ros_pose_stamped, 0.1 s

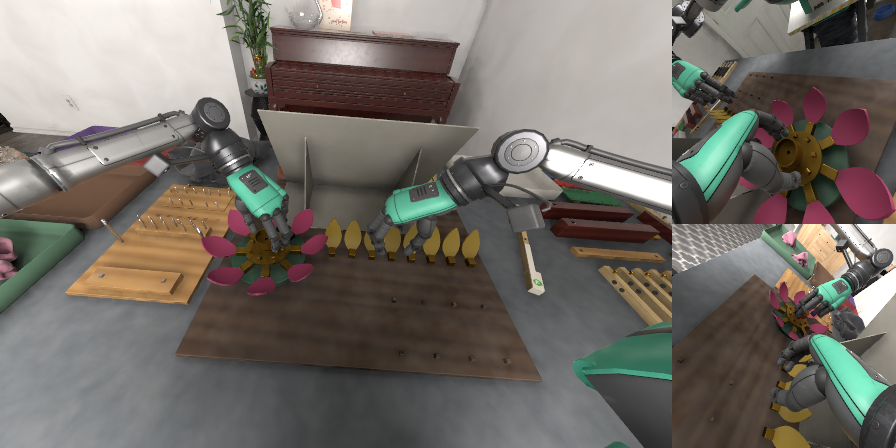R 384 -226 116, 0 0 -100, 40 91 0, 33, tips 15 23 125, 24 71 126, 6 71 125, -10 40 66, -21 40 59. L 502 1 82, 0 0 -100, 78 62 0, 57, tips 15 -11 124, 24 -82 126, 7 -83 126, -10 -41 63, -21 -39 57. Base. Camera 172 -27 430, 67 -25 -70, -29 -95 6
right_pose: {position: {x: 0.3843, y: -0.2256, z: 0.1164}, orientation: {x: 0.206, y: 0.978, z: -0.001, w: 0.001}}
right_gripper: {position: 0.0332}
right_thumb: {thumb_x: 0.0150, thumb_y: 0.0227, thumb_z: 0.1249}
right_index: {index_x: 0.0242, index_y: 0.0712, index_z: 0.1256}
right_middle: {middle_x: 0.0059, middle_y: 0.0707, middle_z: 0.1249}
right_ring: {ring_x: -0.0099, ring_y: 0.0401, ring_z: 0.0659}
right_little: {little_x: -0.0214, little_y: 0.0395, little_z: 0.0591}
left_pose: {position: {x: 0.5025, y: 0.0006, z: 0.0824}, orientation: {x: 0.435, y: 0.900, z: -0.001, w: 0.001}}
left_gripper: {position: 0.0566}
left_thumb: {thumb_x: 0.0146, thumb_y: -0.0109, thumb_z: 0.1242}
left_index: {index_x: 0.0241, index_y: -0.0824, index_z: 0.1255}
left_middle: {middle_x: 0.0067, middle_y: -0.0826, middle_z: 0.1256}
left_ring: {ring_x: -0.0097, ring_y: -0.0409, ring_z: 0.0634}
left_little: {little_x: -0.0214, little_y: -0.0390, little_z: 0.0575}
base: {forward: 0.0000, left: 0.0000, turn_left: 0.000}

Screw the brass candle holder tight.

right_pose: {position: {x: 0.3841, y: -0.2254, z: 0.1165}, orientation: {x: 0.206, y: 0.978, z: -0.001, w: 0.001}}
right_gripper: {position: 0.0333}
right_thumb: {thumb_x: 0.0149, thumb_y: 0.0220, thumb_z: 0.1248}
right_index: {index_x: 0.0241, index_y: 0.0712, index_z: 0.1256}
right_ring: {ring_x: -0.0099, ring_y: 0.0401, ring_z: 0.0654}
right_little: {little_x: -0.0212, little_y: 0.0395, little_z: 0.0591}
left_pose: {position: {x: 0.5021, y: 0.0018, z: 0.0820}, orientation: {x: 0.347, y: 0.938, z: -0.001, w: 0.001}}
left_gripper: {position: 0.0569}
left_thumb: {thumb_x: 0.0148, thumb_y: -0.0106, thumb_z: 0.1242}
left_index: {index_x: 0.0241, index_y: -0.0822, index_z: 0.1255}
left_middle: {middle_x: 0.0066, middle_y: -0.0834, middle_z: 0.1256}
left_ring: {ring_x: -0.0097, ring_y: -0.0409, ring_z: 0.0654}
left_little: {little_x: -0.0214, little_y: -0.0391, little_z: 0.0595}
base: {forward: -0.0002, left: 0.0000, turn_left: 0.000}
